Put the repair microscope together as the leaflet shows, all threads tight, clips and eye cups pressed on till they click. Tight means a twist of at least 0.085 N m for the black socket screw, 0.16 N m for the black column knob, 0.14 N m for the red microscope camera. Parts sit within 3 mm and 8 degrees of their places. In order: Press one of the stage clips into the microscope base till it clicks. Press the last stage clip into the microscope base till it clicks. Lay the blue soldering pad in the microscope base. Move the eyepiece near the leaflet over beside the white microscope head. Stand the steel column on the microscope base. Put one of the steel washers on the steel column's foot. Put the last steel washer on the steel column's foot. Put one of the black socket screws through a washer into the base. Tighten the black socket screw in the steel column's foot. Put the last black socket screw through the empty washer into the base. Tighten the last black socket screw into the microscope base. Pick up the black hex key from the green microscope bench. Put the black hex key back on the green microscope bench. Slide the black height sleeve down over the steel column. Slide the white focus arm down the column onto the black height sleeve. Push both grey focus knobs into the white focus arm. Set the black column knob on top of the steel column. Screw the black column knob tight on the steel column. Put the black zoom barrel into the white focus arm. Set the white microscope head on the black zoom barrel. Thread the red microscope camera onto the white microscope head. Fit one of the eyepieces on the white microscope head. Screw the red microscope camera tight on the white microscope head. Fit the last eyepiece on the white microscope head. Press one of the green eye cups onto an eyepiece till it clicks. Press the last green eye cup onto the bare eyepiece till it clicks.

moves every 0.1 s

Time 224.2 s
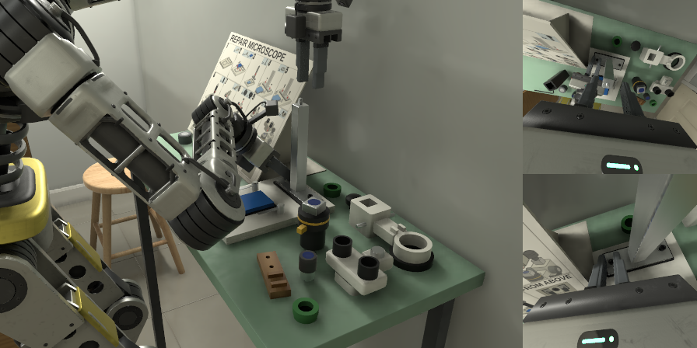C526 R513613473565570530543498410013e481582385 L521562465500600500548500412040e458512499

R500499501500481500500
R499500501500480500500e510486477
R499500501500481500500e511484478
R499500500500483500500
R499500500500485501500
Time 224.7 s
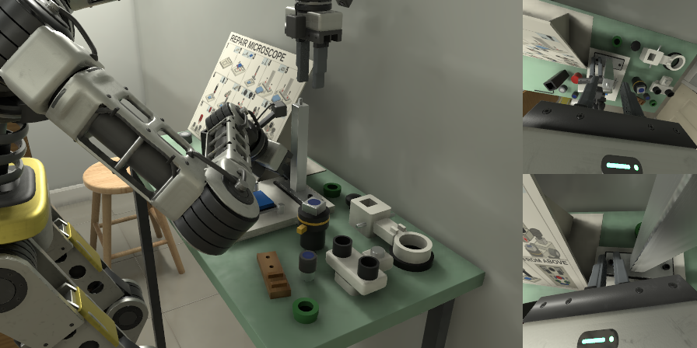C526 R512613474551570550572498430013e485575374 L521562465500600500548500412040e458512499

R500499500501491500500
R500500500
hold
hold
R500500500500506501487
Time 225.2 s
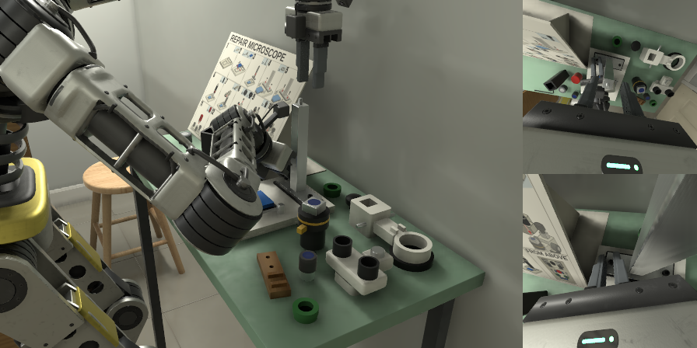C526 R512613474547569554576499436013e486573371 L521562465500600500548500412040e458512499

R501500500499513501500
R501500500499517500500
R501500500500518500500
R500500500501519500500
R500500500501520500500
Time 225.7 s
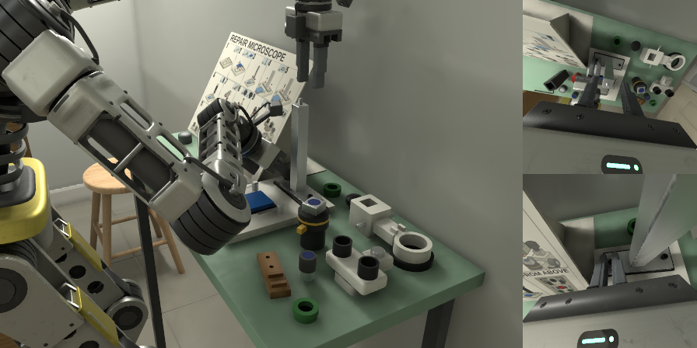C526 R513613473562570536551498414009e482580380 L521562465500600500548500412040e458512499

R500500500500519500500
R500500500500519500500e494507524
R500500500500517500500
R500500500500514500500
R500500500501509500500
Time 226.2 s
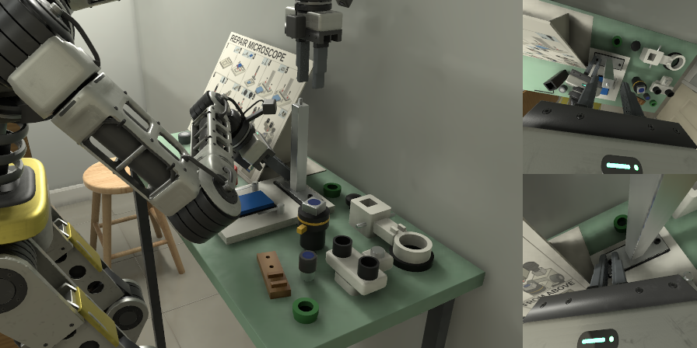C526 R513613473570570515523498403009e479584393 L521562465500600500548500412040e458512499

hold
hold
R500500501500493500515
R500500501500487500505
R500500501500483500500
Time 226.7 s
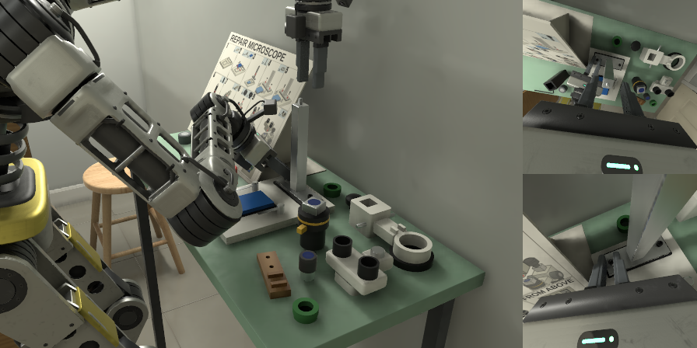C526 R513613473568570523533498406014e479584390 L521562465500600500548500412040e458512499

R500500501500482500500
R500500501500481500500
R499500501500480500500
R499500501500480500500e510486477
R499500501500481501500e510484479
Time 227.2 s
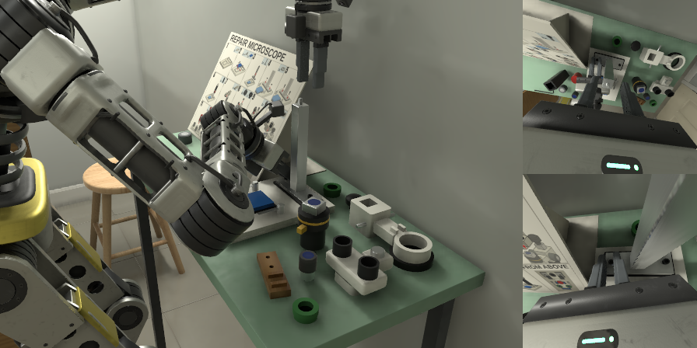C526 R512613474555570546565498424014e483578378 L521562465500600500548500412040e458512499

R500500501500483501500e509486482
R500500500500486500500
R500500500500491500500
hold
R500500500500500500500
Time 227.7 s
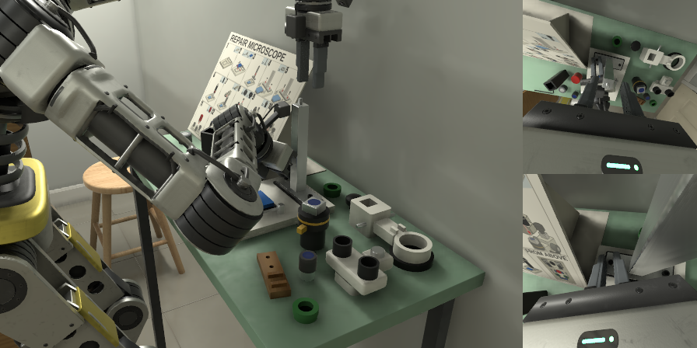C526 R512613474546570555577498437014e486573372 L521562465500600500548500412040e458512499

hold
R500500500500501500486
R500500500500506500500
R501501500500512500500
R501501499500516500500
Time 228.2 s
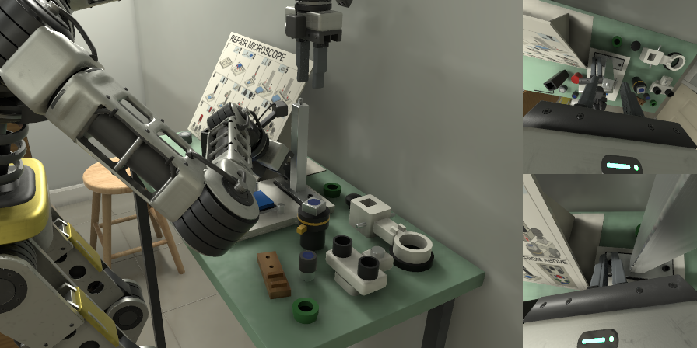C526 R512613474553570549569498428009e485576374 L521562465500600500548500412040e458512499

R501501499500519500500
R501501499500520500500
R500500499500519500500
R500500499500519500500e493508523
R500500499500519500500e494506524
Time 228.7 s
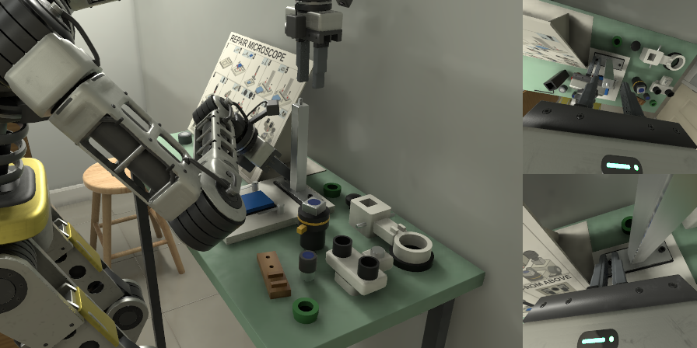C526 R513613473567570526538498408009e480582386 L521562465500600500548500412040e458512499

R500500499500517500500
R500500500500514500500
R500500500500508500500
hold
hold
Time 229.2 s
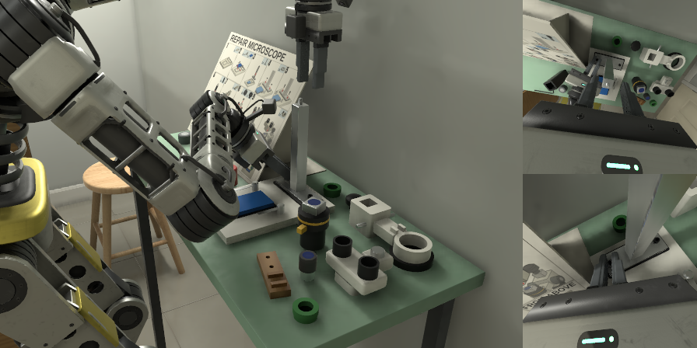C526 R513613473570570514522498402009e478584394 L521562465500600500548500412040e458512499

R499500501501494501514
R499500501501487501505
R500500501500483500500
R500500501500482499500
R500500501500481500500
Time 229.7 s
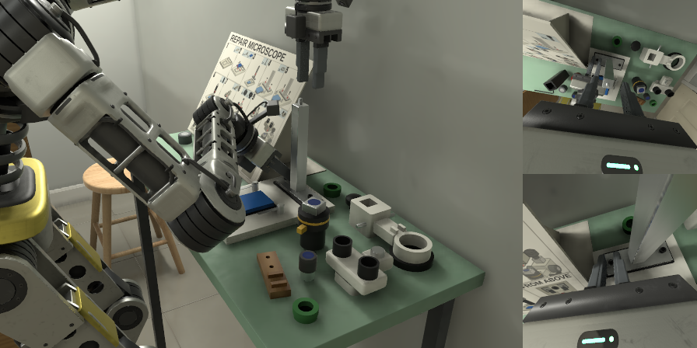C526 R513613473565570530543499410014e480582385 L521562465500600500548500412040e458512499

R499500501500480500500e511487477
R499500501500480500500
R500500501500481500500
R500500501500483500500
R499500500500486500500
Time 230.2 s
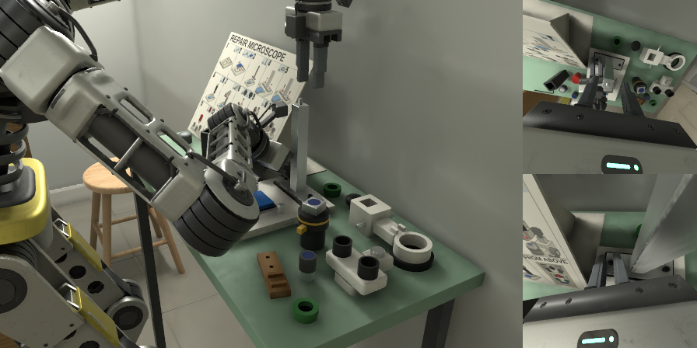C526 R512613474550570552574498432014e485576374 L521562465500600500548500412040e458512499

R500500500500491500500
R500500500
hold
hold
R500500500500506501486
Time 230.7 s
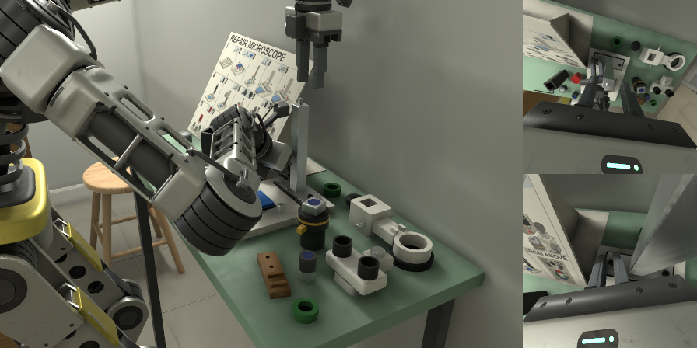C526 R512613474547570554577498436012e486574372 L521562465500600500548500412040e458512499

R501500500500513501500
R501500500500517500500
R501500499500519500500
R500500499500519500500
R500500499500519500500e493509522
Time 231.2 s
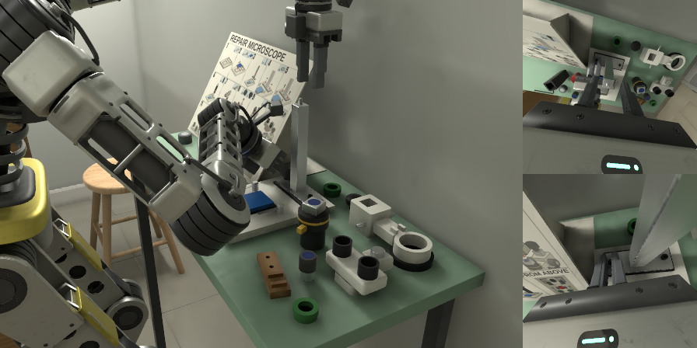C526 R513613473562570536552498414008e482580381 L521562465500600500548500412040e458512499

R500500499501520500500e493508523
R500500499500519500500
R500500499500517500500
R500500500500515500500
R500500500500509500500
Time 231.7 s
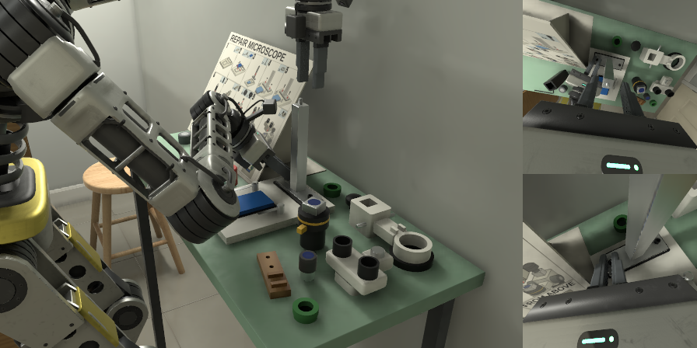C526 R513613473570570514522498402008e478584393 L521562465500600500548500412040e458512499

hold
hold
R499500501500493500514
R499500501500487500505
R499500501501483500500
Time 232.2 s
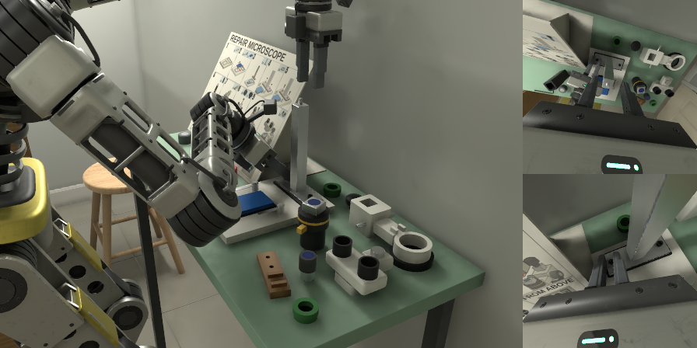C526 R513613473569570521531498405013e479584390 L521562465500600500548500412040e458512499

R500500501500482500500
R500500501500481500500
R500500501500480500500e511487476
R499500501500480500500e511485477
R499500501500481500500
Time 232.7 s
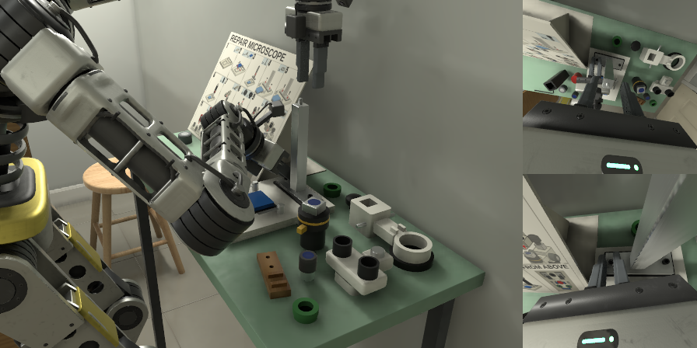C526 R512613474555570546565498424013e483578378 L521562465500600500548500412040e458512499

R499500501500483500500
R499500500500486501500
R500499500500491501500
R500500500500497500500
R500501500
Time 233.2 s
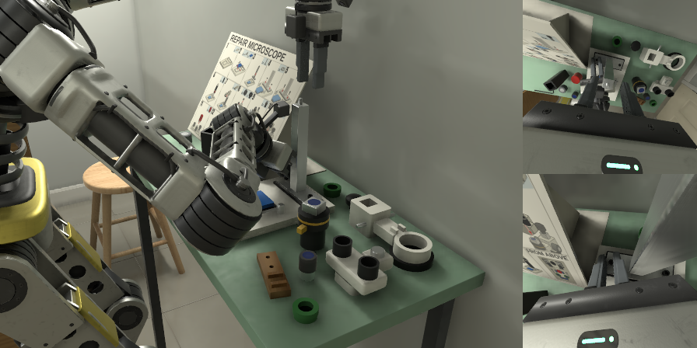C526 R512612474546570555577498437013e486574372 L521562465500600500548500412040e458512499

hold
R500500500500501500487
R501500500500506500500
R500500500500512500500
R501500500500516500500
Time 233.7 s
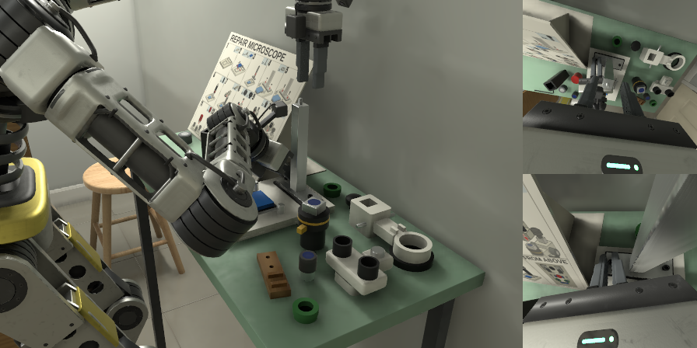C526 R512613474553570548569498427009e485576374 L521562465500600500548500412040e458512499

R501500500500518500500
R501500500500520500500
R501500500501520500500e493510523
R501500500501519500500
R500500500500519500500
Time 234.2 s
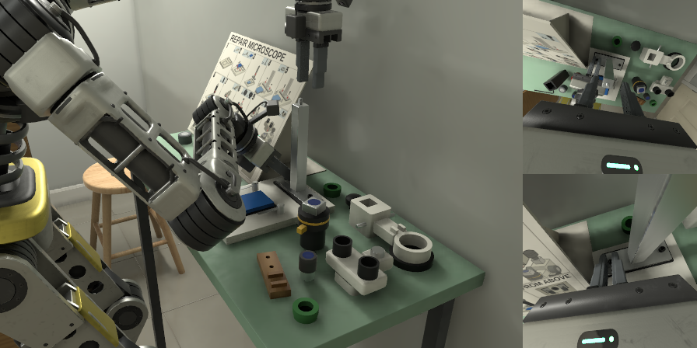C526 R513613473567570526538498408009e480582386 L521562465500600500548500412040e458512499

R500500500500517500500
R500500500501514500500
R500500500501509500500
hold
hold
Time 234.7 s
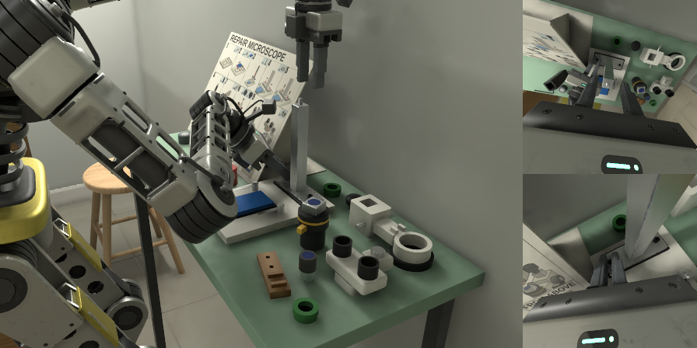C526 R513613473570570514521498402009e477585394 L521562465500600500548500412040e458512499

R500500501500494500515
R500500501500487500505
R500500501500483500500
R500500501500481500500e511490476
R500500501500481500500
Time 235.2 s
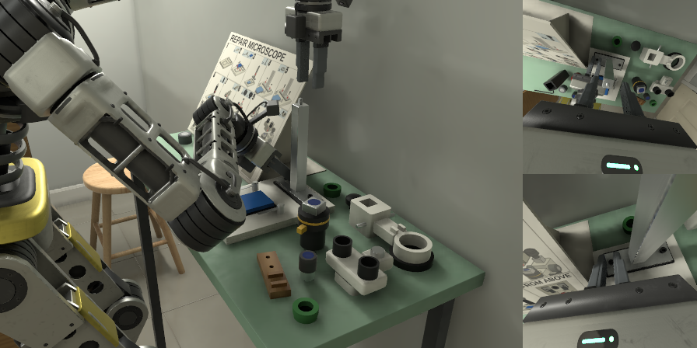C526 R513613473564570532547498412014e481582385 L521562465500600500548500412040e458512499

R499500501500481500500
R499500501500480501500
R499500501500481501500
R500499500501483500500
R500500500501485500500
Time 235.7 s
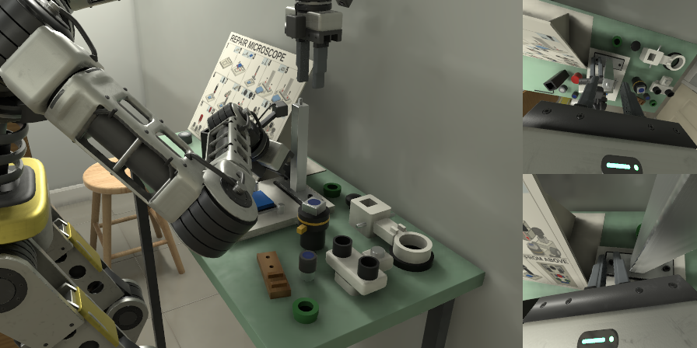C526 R512612474549570552574499432014e485576374 L521562465500600500548500412040e458512499

R500500500500491500500
hold
hold
hold
R500500500500506500486
R501501500500513500500
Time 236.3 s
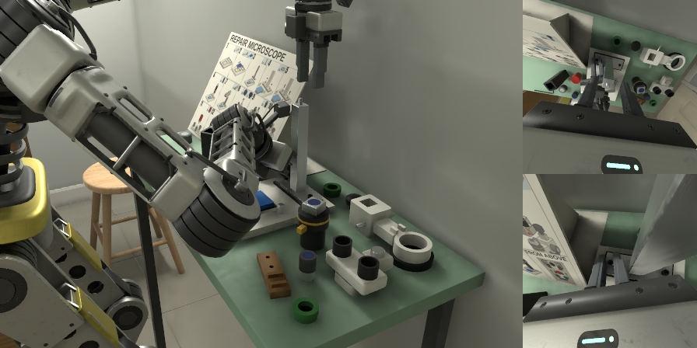C526 R512612474547570554576499436014e485575372 L521562465500600500548500412040e458512499

R501500500500517500500e495511517
R501500500500519500500e494511520
R501500500500519500500e493511522
R501500500500519500500
R501500500500519500500
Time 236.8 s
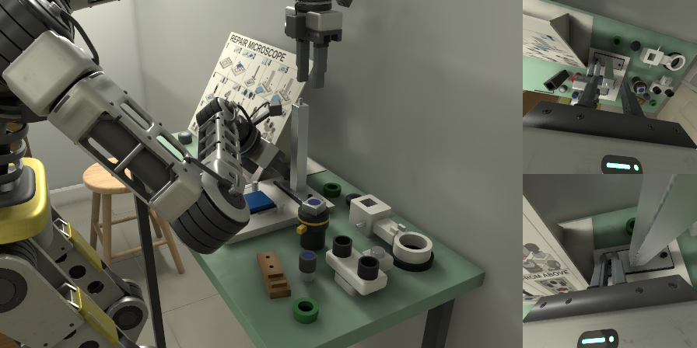C526 R513613473563570534548498413008e481581383 L521562465500600500548500412040e458512499

R501500500500519500500
R500500500500518500500
R500500500501515500500
R500500500501508500500
R500500500500503500500
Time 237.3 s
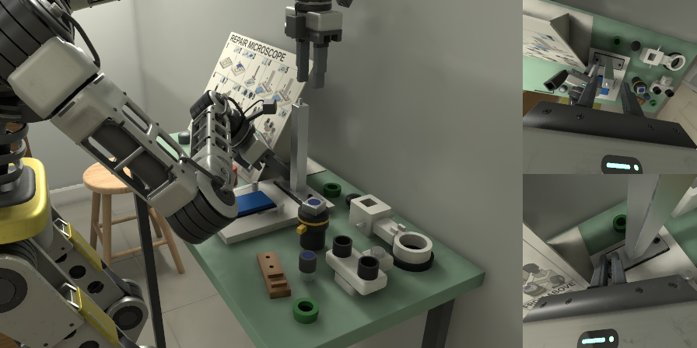C526 R513613473570570515522499402008e477585393 L521562465500600500548500412040e458512499

hold
hold
R500500501500493500514
R499500501500487500505
R500500501500484500500
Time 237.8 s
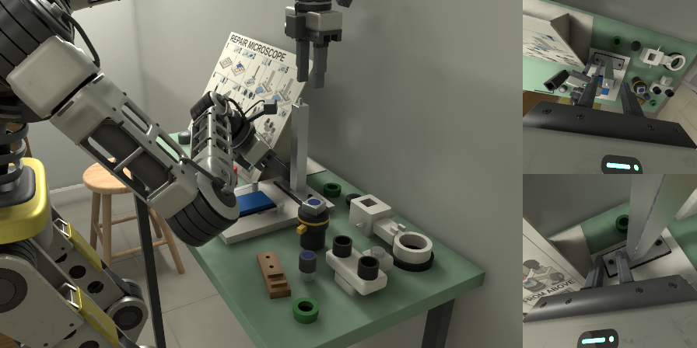C526 R513613473569570519528499404022e478584390 L521562465500600500548500412040e458512499

R500501501500482500500e510490476
R500500501500480500500e511488475
R500500501500480500500e510488476
R499500501500481500500
R499500501500481500500
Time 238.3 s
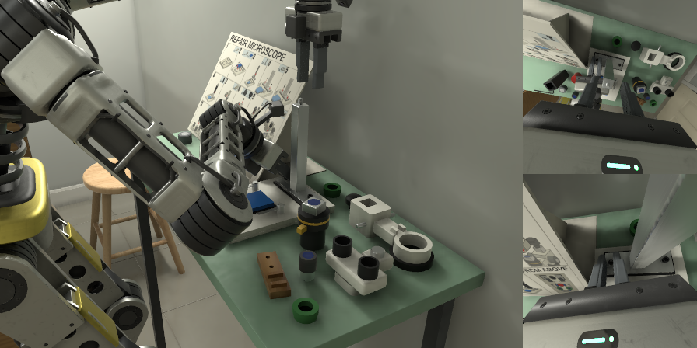C526 R512613474557570543562498422013e483578378 L521562465500600500548500412040e458512499

R500500501500482500500
R500500500500485500500
R500500500500492500500
hold
hold
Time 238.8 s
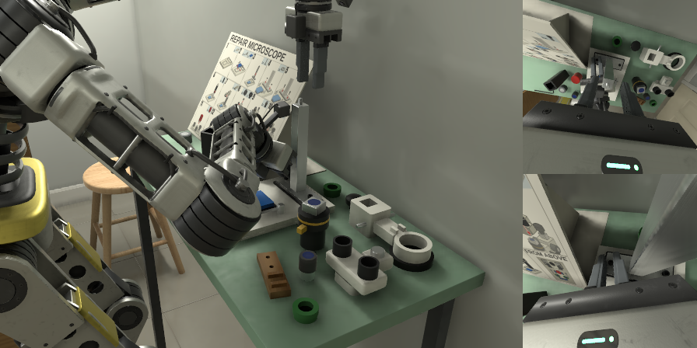C526 R512613474547570554577498436013e486574372 L521562465500600500548500412040e458512499

hold
R500500500500506500487
R500500499500512500500
R500500499500516500500
R500500499500519500500
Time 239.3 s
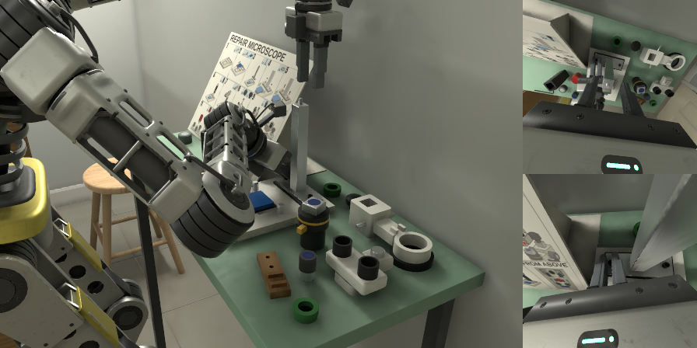C526 R513613474556570545564498423009e484578376 L521562465500600500548500412040e458512499

R500500499500520500500e493511521
R500500499500519500500e494509522
R500500499500519500500e493509523
R500500499501519501500
R499500499501518501500
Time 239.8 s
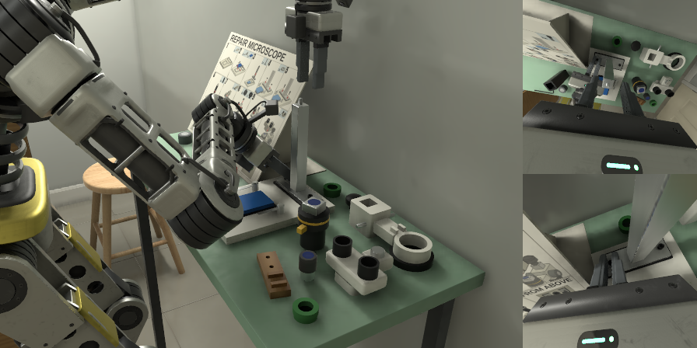C526 R513613473568570522532499405009e479583388 L521562465500600500548500412040e458512499

R499500500500515500500
R499500500500508500500
hold
hold
R499500501500494500514
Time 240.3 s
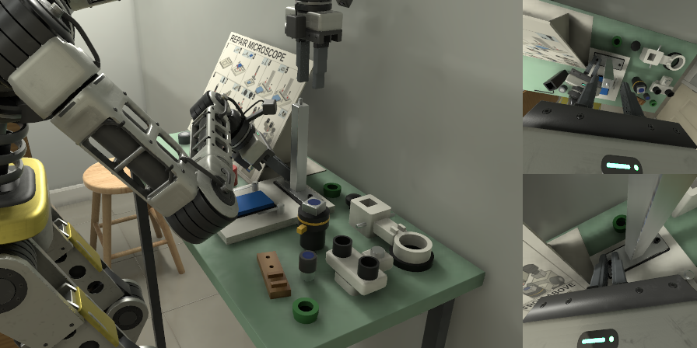C526 R513613473570570515522498402009e478585393 L521562465500600500548500412040e458512499

R499500501500488500505
R499500501500484500500
R500500501500481500500
R500500501500480500500
R500500501500481500500e511487476
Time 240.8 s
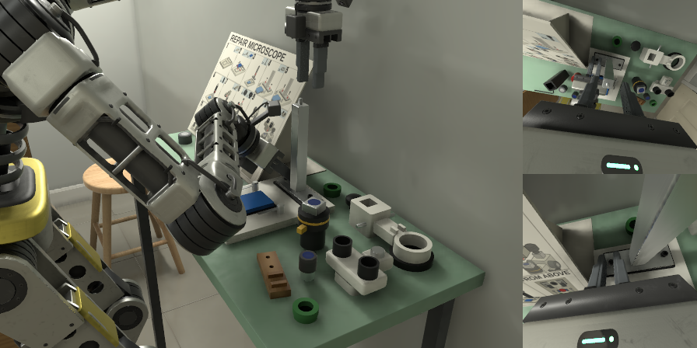C526 R513613473563570535550498413014e481582383 L521562465500600500548500412040e458512499

R500500501500481501500
R499500500500481501500
R499499500500482500500
R499499501500485500500
R500500501500492500500
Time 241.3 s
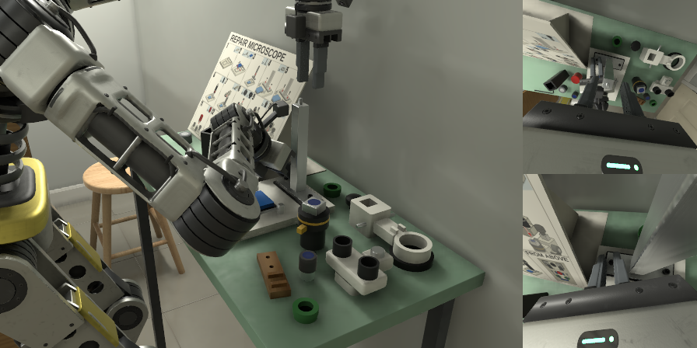C526 R512612474547570554576498436014e485575372 L521562465500600500548500412040e458512499

hold
hold
R500500499500500500500
hold
R500500500500501500486
R500500500500506500500
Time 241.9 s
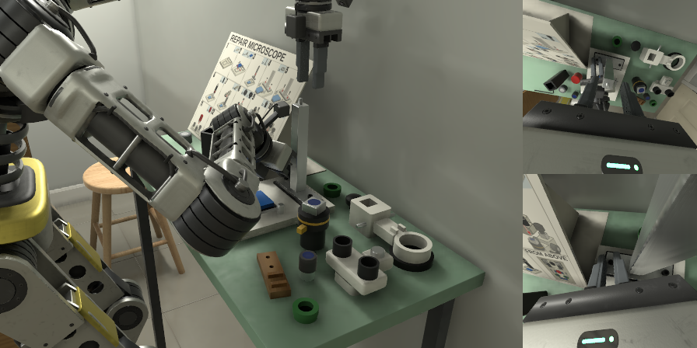C526 R512613474547570554577498436012e486574372 L521562465500600500548500412040e458512499

R501500500500512500500
R501500499500516500500
R501500499500518500500
R501500499500519500500
R501500499501519500500e494509522
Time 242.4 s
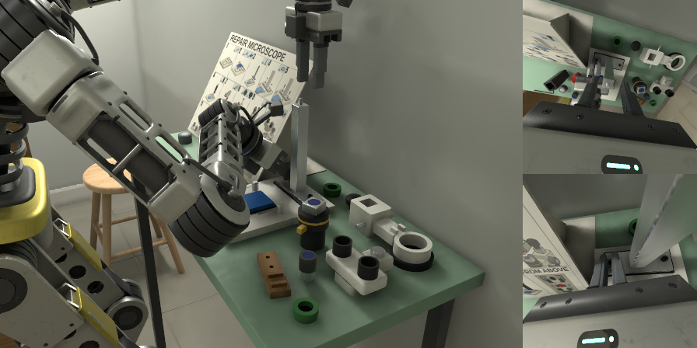C526 R513613473561570538554498416009e481581381 L521562465500600500548500412040e458512499

R500500499501519500500
R500500499500519500500
R500500500500517500500
R500500500500514500500
R500500500500508500500
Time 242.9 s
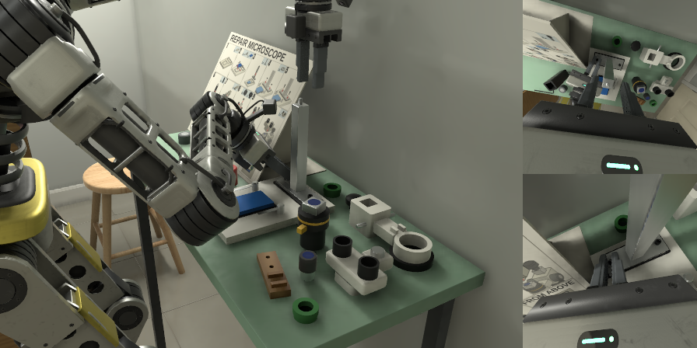C526 R513613473570570516524498403009e478585393 L521562465500600500548500412040e458512499

hold
hold
R500500501500494500515
R500500501500487500505
R500501501500483501500
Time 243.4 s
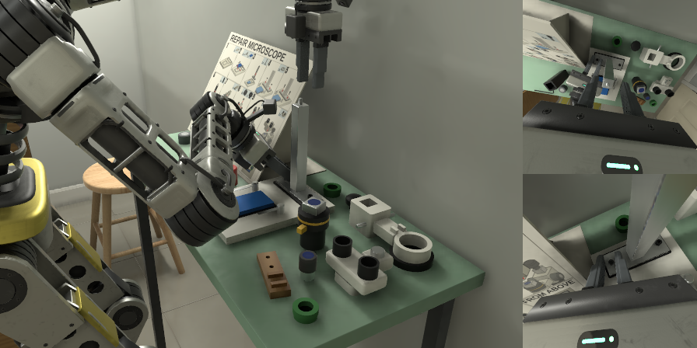C526 R513613473569570521530498405014e478584390 L521562465500600500548500412040e458512499

R500500501500481500500e510490476
R500500501500481500500e511488475
R499500501500481500500
R499500501500480500500
R499500501500481500500
